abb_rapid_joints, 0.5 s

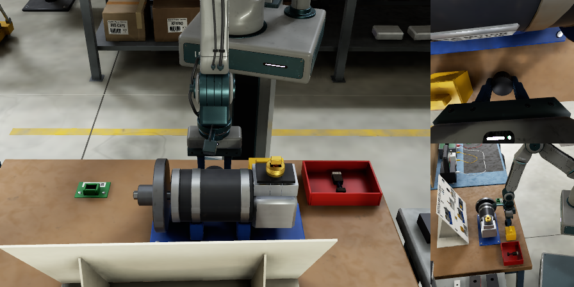R joints -6 48 3 115 -8 17 0, 498 70 18, 0 0 -100, 28 -96 0, 42. Torso joints 570. Camera 1317 315 741, -77 -23 -60, -29 96 0
MoveAbsJ [-6.3,48.1,3.3,115.4,-8.0,16.7,0.0], vmax, fine, tool0;
g_MoveTo 42.0;
Set_torso [569.6];

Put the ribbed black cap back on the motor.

MoveAbsJ [-6.0,45.8,3.7,116.0,-7.8,18.4,-0.2], vmax, fine, tool0;
g_MoveTo 32.0;
